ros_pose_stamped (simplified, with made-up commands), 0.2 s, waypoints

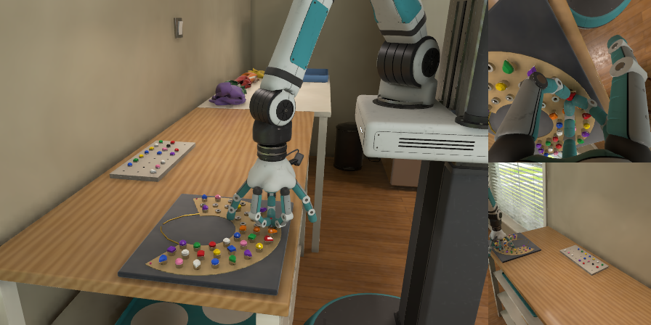R 351 310 27, -1 0 -100, -11 99 0, 9, tips 0 -13 132, 90 -29 145, 7 10 132, -7 10 132, -89 -29 145. Base. Camera 257 1076 444, 18 -92 -34, -98 -19 -1
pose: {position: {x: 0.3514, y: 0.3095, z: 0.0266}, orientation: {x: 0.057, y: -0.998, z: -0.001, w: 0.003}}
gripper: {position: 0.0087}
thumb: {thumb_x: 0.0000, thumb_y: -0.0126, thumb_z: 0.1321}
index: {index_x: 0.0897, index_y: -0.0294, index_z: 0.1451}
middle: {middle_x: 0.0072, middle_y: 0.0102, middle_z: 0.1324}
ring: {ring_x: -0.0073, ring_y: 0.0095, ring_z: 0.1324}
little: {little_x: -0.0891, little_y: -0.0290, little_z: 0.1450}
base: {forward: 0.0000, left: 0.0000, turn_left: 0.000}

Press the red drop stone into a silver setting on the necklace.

pose: {position: {x: 0.3514, y: 0.3095, z: 0.0206}, orientation: {x: 0.052, y: -0.999, z: -0.002, w: 0.001}}
gripper: {position: 0.0000}
thumb: {thumb_x: 0.0000, thumb_y: -0.0100, thumb_z: 0.1299}
index: {index_x: 0.0917, index_y: -0.0299, index_z: 0.1435}
middle: {middle_x: 0.0048, middle_y: 0.0086, middle_z: 0.1303}
ring: {ring_x: -0.0052, ring_y: 0.0079, ring_z: 0.1303}
little: {little_x: -0.0917, little_y: -0.0300, little_z: 0.1439}
base: {forward: 0.0002, left: 0.0000, turn_left: 0.000}
